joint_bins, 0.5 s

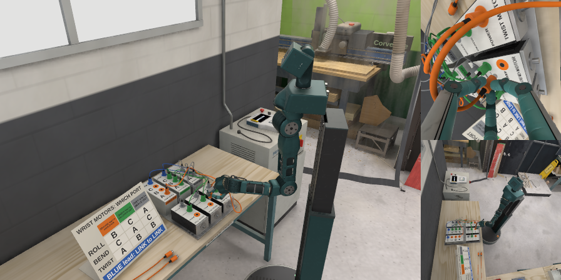R joints -24 -11 116 -64 -89 -70, 433 -17 156, 58 -19 -79, -6 96 -28, 13, tips 0 -18 153, 7 4 148, -15 9 152. Torso joints 810. Base. Camera 86 1326 1252, 22 -85 -48, -97 -24 -2

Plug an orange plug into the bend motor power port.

128 134 118 128 123 123 1 128 128 128 128 128 128 128 128 128 128 128 128 128
